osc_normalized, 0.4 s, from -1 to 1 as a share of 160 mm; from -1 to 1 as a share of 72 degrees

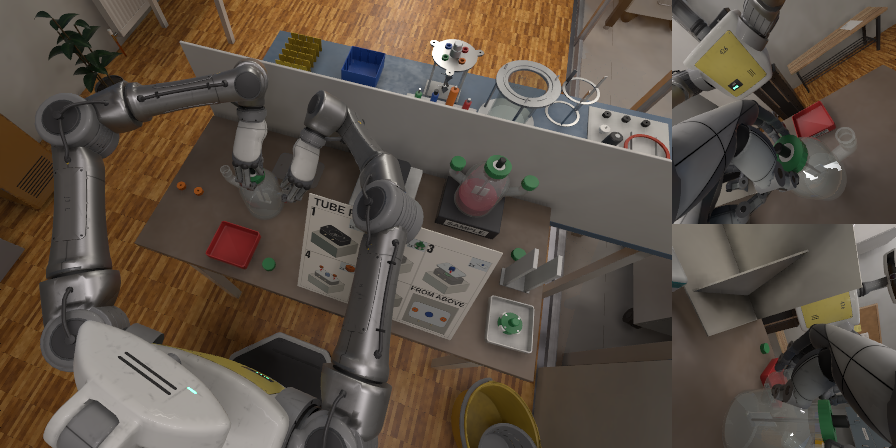R 564 83 125, -30 49 -82, -94 -32 15, 19, tips 15 31 134, 25 66 135, 7 67 135, -11 47 60. L 561 172 180, 0 -2 -100, 98 18 0, 53, tips 13 -15 134, 26 -85 135, 7 -84 135, -11 -47 60. Base. Camera 185 -205 931, 38 16 -91, 35 -94 -2

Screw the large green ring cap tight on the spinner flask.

[0.015, -0.019, 0.032, 0.000, 0.006, 0.007, 0.42, -0.009, -0.051, -0.001, 0.001, 0.064, -0.001, -0.003, 0.057, 0.004, 0.000, -0.007, 0.016, 0.001, 0.004, 0.047, 0.000, 0.000, 0.000, -0.20, -0.009, 0.043, 0.001, 0.000, -0.046, 0.000, -0.001, -0.046, 0.003, 0.000, 0.002, 0.015, 0.000, 0.000, 0.000]
